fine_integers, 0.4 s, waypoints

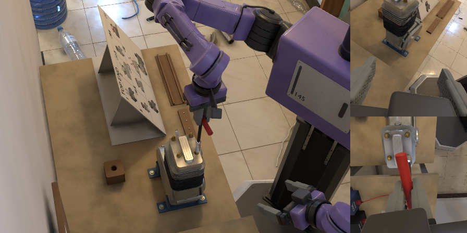R 391 -198 458, 0 0 -100, -90 43 0, 13. L 395 63 365, -10 -80 -59, -99 13 0, 94. Base. Camera 1100 268 1592, -47 -37 -80, -66 75 5
39084,-19831,45843,16799,-26514,39,1327,39478,6329,36463,15310,-17454,7788,9400,0,0,0

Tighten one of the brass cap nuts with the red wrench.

39113,-19693,45942,26990,-16022,30,1007,39460,6336,36474,15308,-17448,7789,9400,-5,-1,4
